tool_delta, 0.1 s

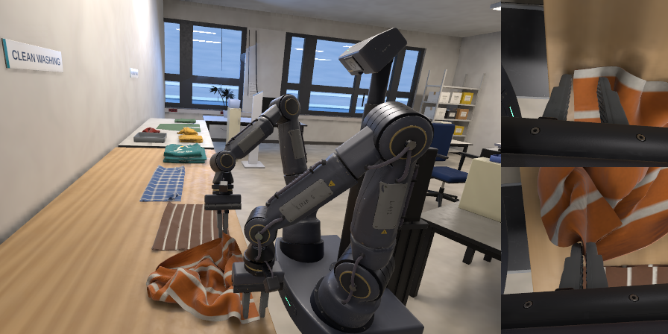R -55 443 775, 8 93 -37, -98 0 -21, 4. L 43 504 536, -1 100 0, -99 -1 -17, 28. Base. Camera 1318, 2 28 96, 100 -7 0

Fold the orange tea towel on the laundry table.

R500500500500500500498 L501503502500500500491 B500500500
